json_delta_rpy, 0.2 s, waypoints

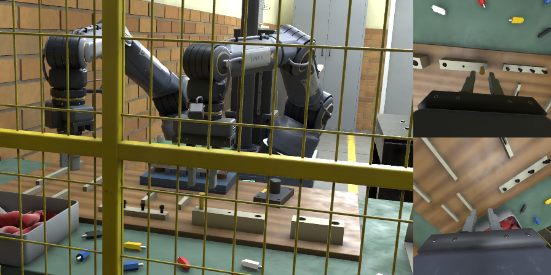R 646 -230 105, 0 0 -100, 49 87 0, 26. L 645 50 99, 0 0 -100, 0 -100 0, 30. Base. Camera 1566 296 376, -95 -25 -20, -26 96 4

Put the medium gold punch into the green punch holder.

{"right": {"position": {"x": 0.2, "y": 0.0, "z": -0.3}}, "left": {"position": {"x": 0.1, "y": 0.0, "z": -1.7}, "rotation": {"roll": 0.0, "pitch": -0.1, "yaw": 0.0}}, "base": {"forward": 0.1, "left": 0.0, "turn_left": 0.0}}
